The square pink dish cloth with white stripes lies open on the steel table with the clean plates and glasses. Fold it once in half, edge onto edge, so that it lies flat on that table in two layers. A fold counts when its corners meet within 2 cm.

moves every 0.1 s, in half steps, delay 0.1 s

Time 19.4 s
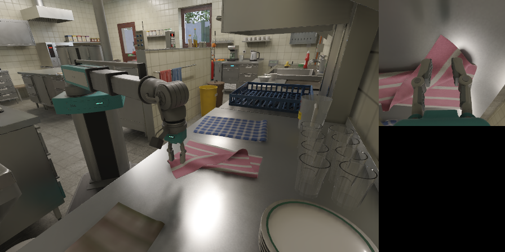C524 R485578366500600500408500539025e468529384

R498500507
hold
R498500501
hold
hold
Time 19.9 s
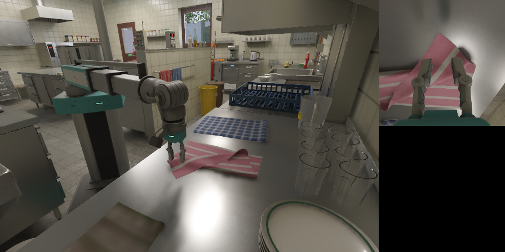C524 R485578367500600500408500539025e468529385

R500506500e500506500
R500520500e500520500
R500536500e500534500
R500548500e500542500
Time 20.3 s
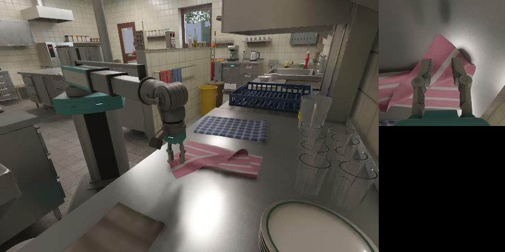C524 R485580367500600500408500539025e468531385

R500550500e500544500
R500548500e500544500
R500536500e500538500
R500518500e500518500
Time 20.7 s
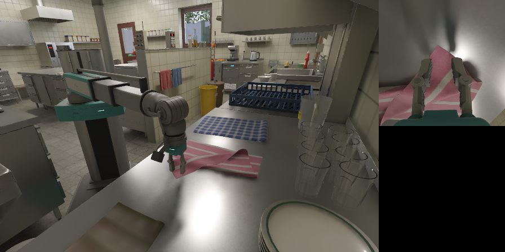C524 R485590367500600500408500539025e468541385

hold
hold
hold
R501504497500500500490
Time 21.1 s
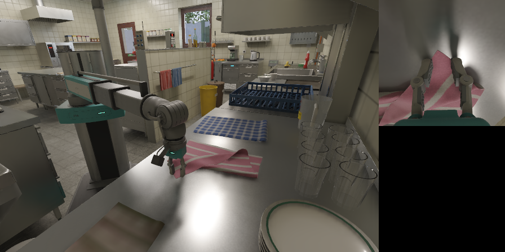C524 R485592367500600500408500539025e468543385

R501504497500500500490
R501504497500500500490
R502504499500500500490
R502504499501500502491
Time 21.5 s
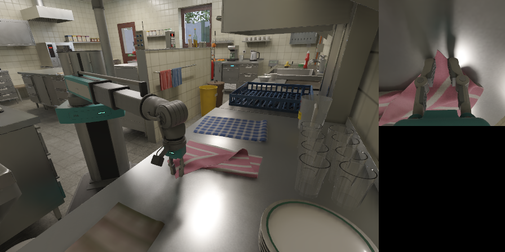C524 R484592367501600500408501539017e467544385

R503504497501500502493
hold
hold
hold
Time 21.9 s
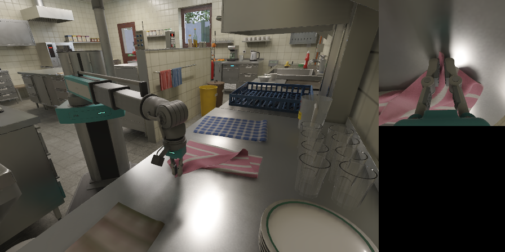C524 R484592367500600500408500539006e467544385

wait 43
R501502497
R501494497e499490503
R501488497e501484502
R500486500500500500495e500488500
hold
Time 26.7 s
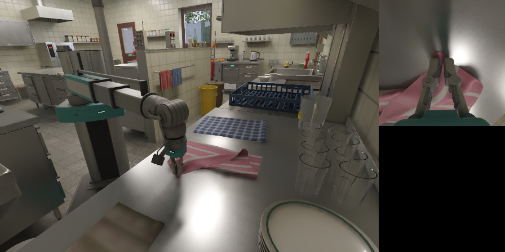C524 R485590367500600500408500539004e467542385

hold
hold
R500500500
hold
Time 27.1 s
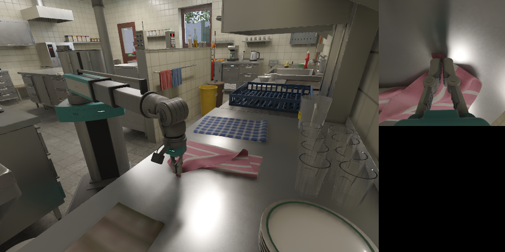C524 R485590367500600500408500539002e467541385

hold
R500498500498500501500
R501498502487500505500
R501498504476498509500
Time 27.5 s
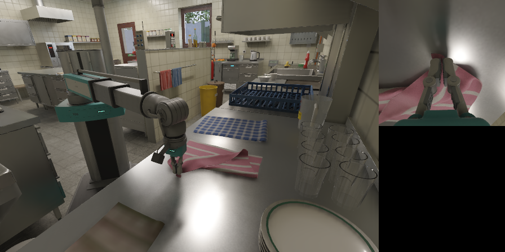C524 R485590367499600499408500539002e468541385

R502494506469498514500
R502490506467498514500
R503484508466496512500
R503480508466494512500
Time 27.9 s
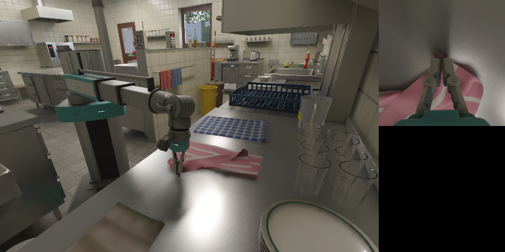C524 R485588368490596476407500537002e471541395

R502476512466494512500
R504474516466494512500
R502470518466494512500
R504466522468492512500
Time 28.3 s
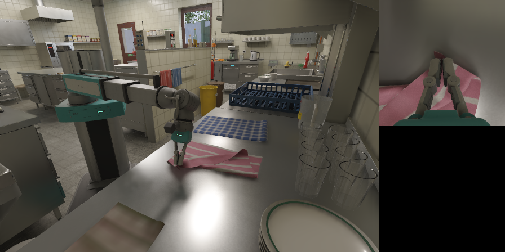C524 R486583371483586451405500532002e474541408

R504464528467490510500
R505462537467488508500
R507462549468486505500
R509460559467484503500
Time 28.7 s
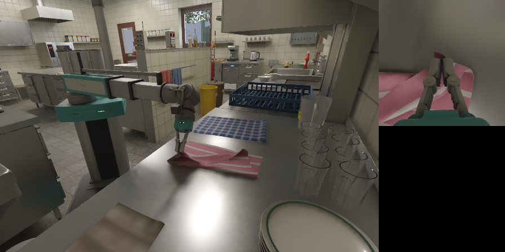C524 R487575378483570431403500525002e475541423

R513460570469484503500
R520462578472482506500
R528476581482480509500
R532492582495478508500
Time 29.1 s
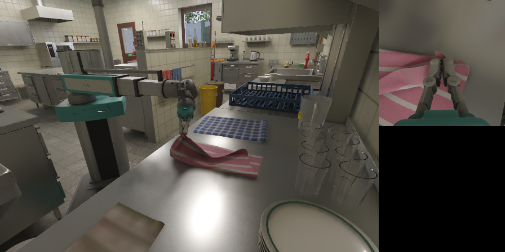C524 R491567394490553416401500511002e473541443

R532510569508474504500
R528522554516472498500
R521532541525474499500
R514538533531480504500
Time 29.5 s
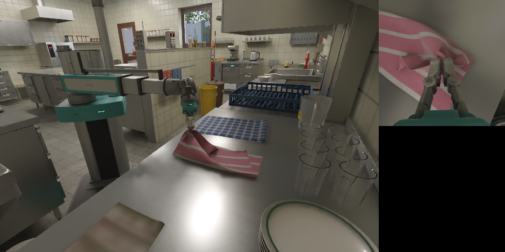C524 R497570408505558419400498492002e472541457

R509542524532484505500
R506542517534488505500
R503540514536490506500
R500536511536490504500
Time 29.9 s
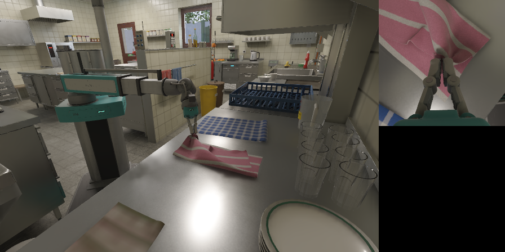C524 R499579413511576436402498481002e471541455

R499530509533492503500
R500524506529494504500
R501512502
R500504500
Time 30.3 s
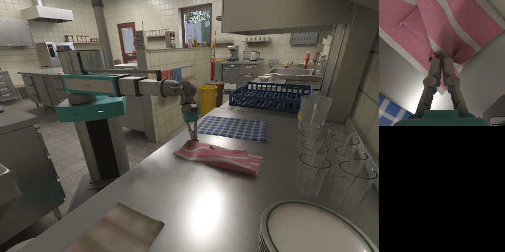C524 R499585414511589455403500475002e471541448

R498502501502500499500
R500500500
R500498500
hold
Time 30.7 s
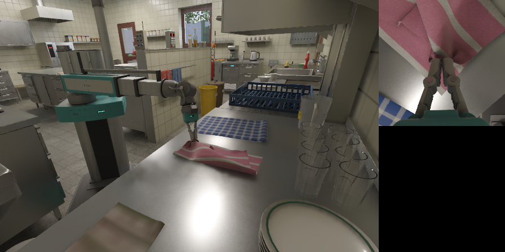C524 R499585415512589457403501475002e471541447

hold
R498508511510500505500
R497514522520500508500
R496516525524500508500
R496514523524500506500
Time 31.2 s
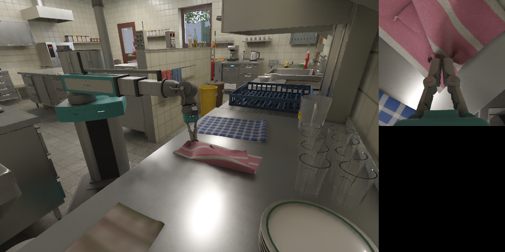C524 R499586417509593463403500476002e472541446

R498508513514500503500
R499502504
hold
hold
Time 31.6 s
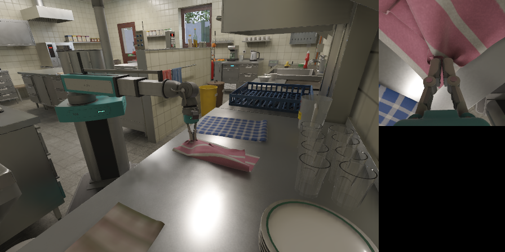C524 R498588420506596473403499476002e473541444

R500498500500500500526
hold
R500500500
hold
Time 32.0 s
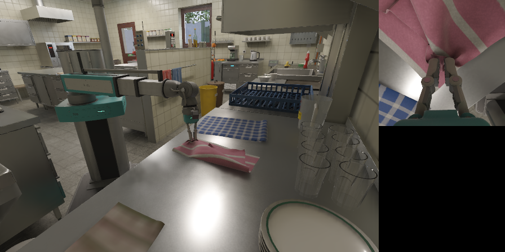C524 R498588420506596473403499476009e473541444

hold
hold
hold
hold
R500494500
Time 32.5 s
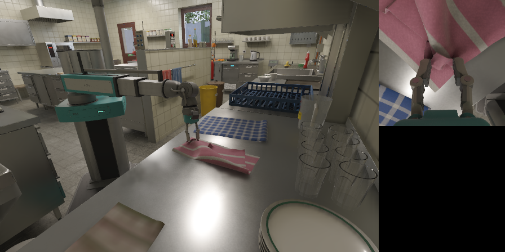C524 R498588420506596473403499476028e473541444

R500482500e502482499
R500466500e502468499
R500454500e501458502
R500452500e501456502
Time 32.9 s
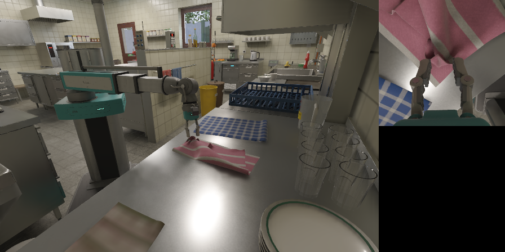C524 R498583420506596473403499476028e473538444

R500460500e502460499
R500476500e502476499
hold
hold
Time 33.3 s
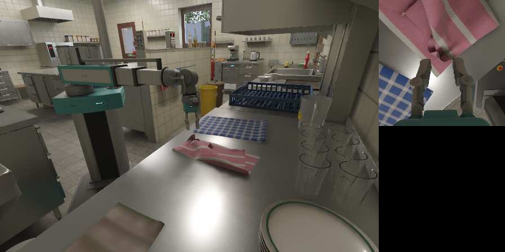C524 R498576420506596473403499476028e473529444

hold
hold
hold
R519500489506518498500
R542502476511536494500
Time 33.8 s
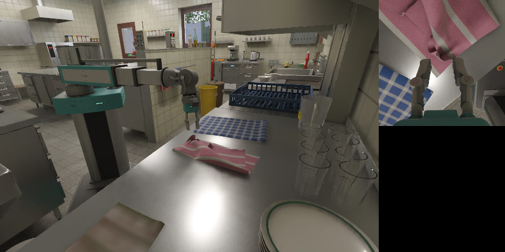C524 R499576420506596474403500477028e473529444

R562506465512548491500
R569506462514556491500
R576504457516562492500
R580502456518566491500
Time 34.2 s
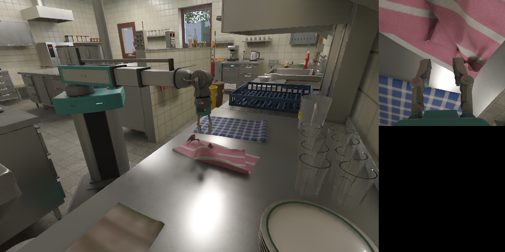C524 R512577412503598482401506516028e487530435

R581502453517568494500
R579502454516568496500
R574502458514564497500
R569500462512558498500
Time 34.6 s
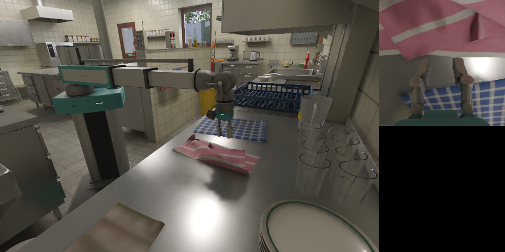C524 R530578402501600493422505563028e506529420

R557500469511548500500
R542500476509536501500
R523498487504520501500
hold
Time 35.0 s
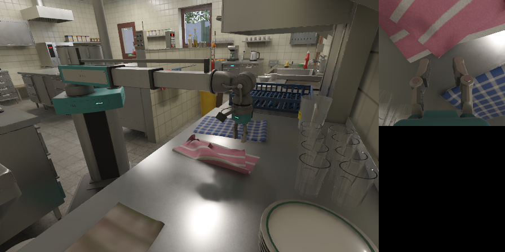C524 R541578396500600500447500585028e519529409

hold
hold
R506500504
R514500508
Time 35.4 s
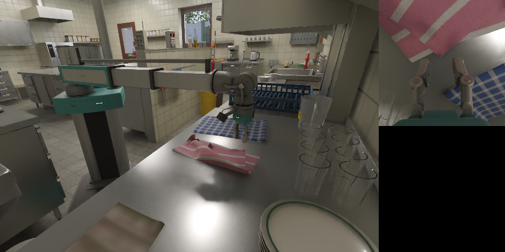C524 R541578396500600500447500585028e520529409

R511500507
hold
hold
hold
R500510500e500510500
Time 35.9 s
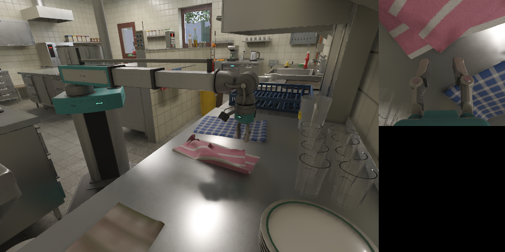C524 R543578397500600500447500585028e522529410

R500526500e500528500
R500542500e500538500
R500550500e500544500
R500548500e500544500
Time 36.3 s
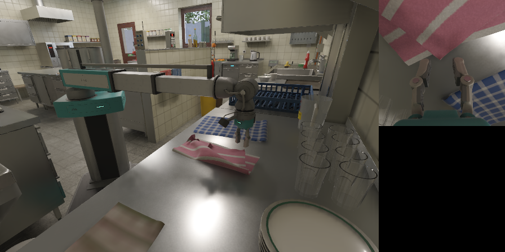C524 R543585397500600500447500585028e522534410

R500540500e500540500
R500522500e500522500
hold
hold
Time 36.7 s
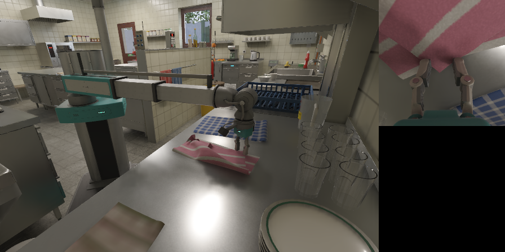C524 R543591397500600500447500585028e522543410

hold
R500498500
hold
hold
hold
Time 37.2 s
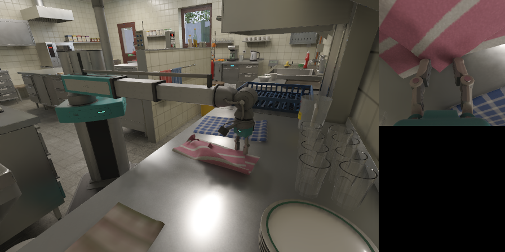C524 R543591397500600500447500585028e522542410

R500498500500500500490
R500498500500500500490
R500500500500500500490
R500500500500500500490
R500500500500500500492
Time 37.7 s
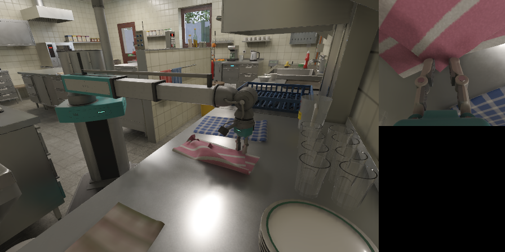C524 R543591397500600500447500585017e522542410

R500498500500500500493
hold
R499500503500500500495
hold
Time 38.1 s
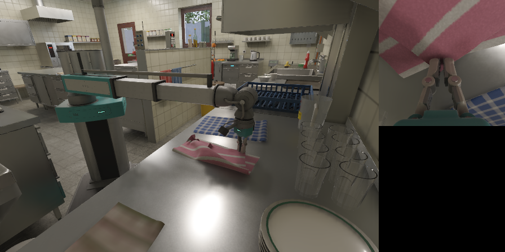C524 R543591397500600500447500585004e522542409

R500500500
hold
hold
R500498500500500500528
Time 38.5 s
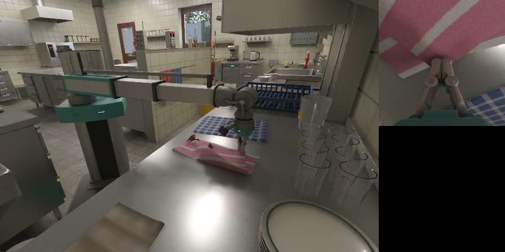C524 R543591397500600500447500585000e522542410

hold
hold
hold
hold
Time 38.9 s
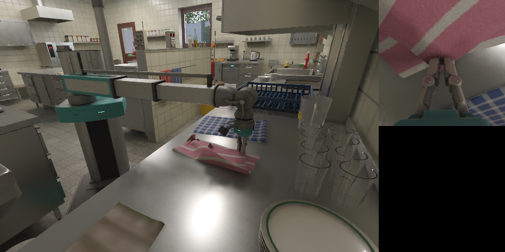C524 R543591397500600500447500585008e522542410

hold
hold
hold
hold
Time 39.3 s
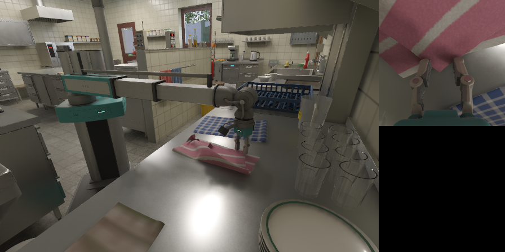C524 R543591397500600500447500585028e522542410

R500502500
R500504500
hold
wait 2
R500500500500500500490
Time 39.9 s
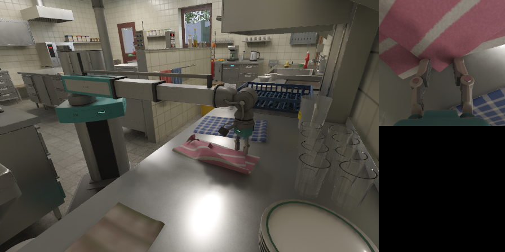C524 R543591397500600500447500585028e522543410

R500500500500500500490
R500500500500500500490
R500500500500500500490
R500500500500500500492
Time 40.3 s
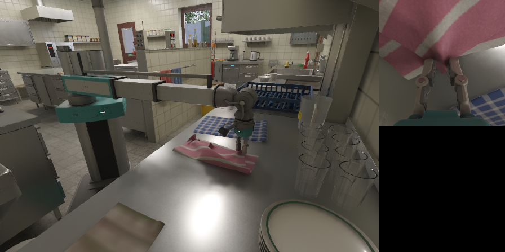C524 R543591397500600500447500585016e522543410

R500500500500500500493
hold
R500500500500500500495
hold
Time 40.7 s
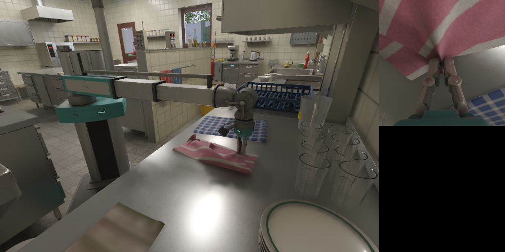C524 R543591397500600500447500585003e522543410

hold
hold
hold
hold
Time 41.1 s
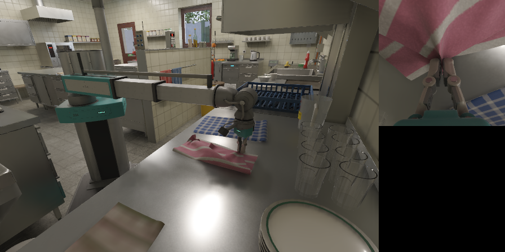C524 R543591397500600500447500585002e522543410

hold
R500496500
R500486500e498486501
R498476501e498476501
R498476501e498476501
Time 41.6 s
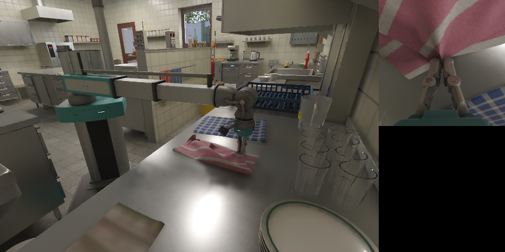C524 R543590397500600500447500585002e522541410

R500486500e500486500
hold
hold
hold
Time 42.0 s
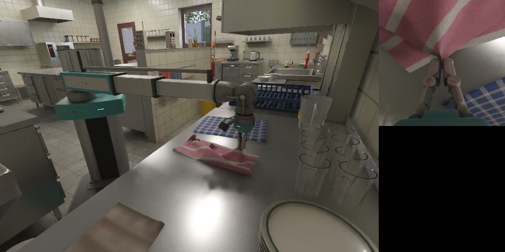C524 R543587397500600500447500585002e522538410

hold
R509500495500510500500
R519500487500520500500
R525500480500526500500
R528500477500528500500
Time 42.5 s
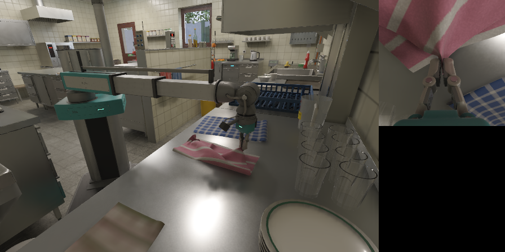C524 R545587396500600500454500589002e524538408

R528500477500530500500
R527500480500530500500
R523500481500524500500
R518500485500518500500
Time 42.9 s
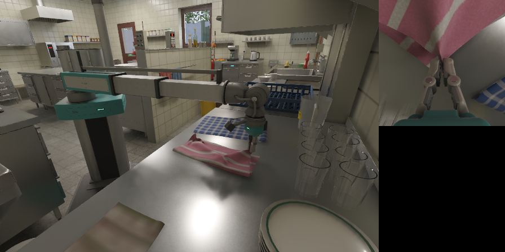C524 R551587391500600500474500597002e530538404

R510500492500512500500
hold
hold
hold
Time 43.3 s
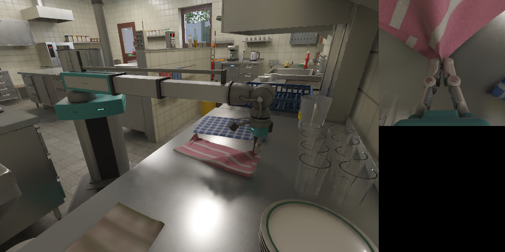C524 R554587389500600500483500599002e532538402

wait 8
R504500499
R509500497
hold
hold
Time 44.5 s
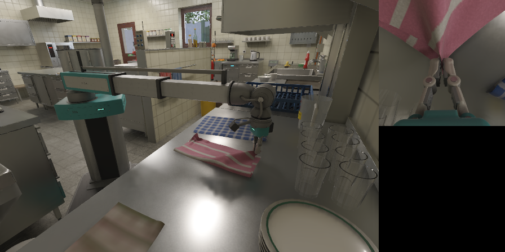C524 R554587388500600500483500599002e533538401

hold
hold
R500506500e500508500
R500516500e500518500
R500522500e500522500
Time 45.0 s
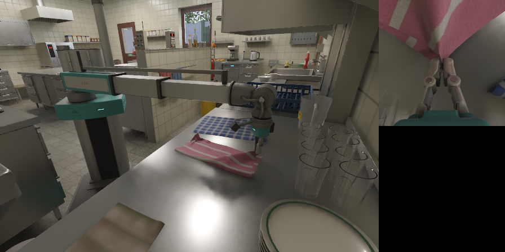C524 R555587388500600500483500599002e534539401

R500514500e500516500
hold
hold
hold
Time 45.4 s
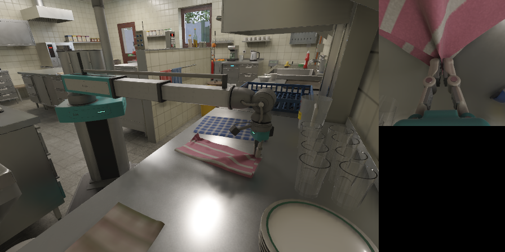C524 R555591388500600500483500599002e534542401

R500500500500500500526
hold
hold
hold
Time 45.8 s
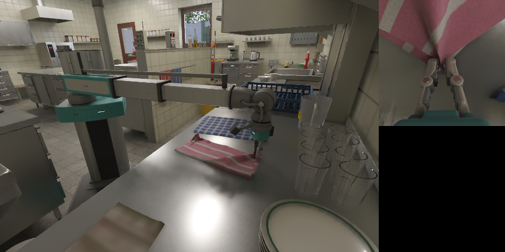C524 R555590388500600500483500599011e534542401

hold
hold
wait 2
R500498500
R500486500e500488500
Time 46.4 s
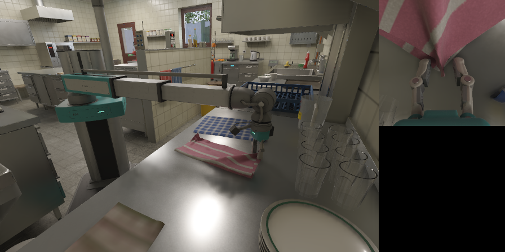C524 R555590388500600500483500599028e534542401

R500470500e498470501
R500456500e498460501
R500452500e498456501
R500456500e498456501
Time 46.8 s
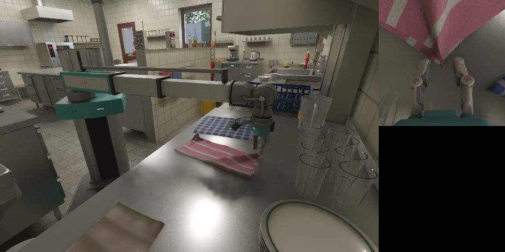C524 R555585388500600500483500599028e534536401

R500468500e498468501
hold
hold
R497502503500500500496
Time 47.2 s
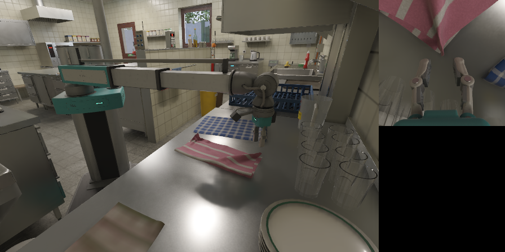C524 R555578388500600500483500599028e534529401

R478498516
R458498530500502500500
R439498543
R429500549500502500500
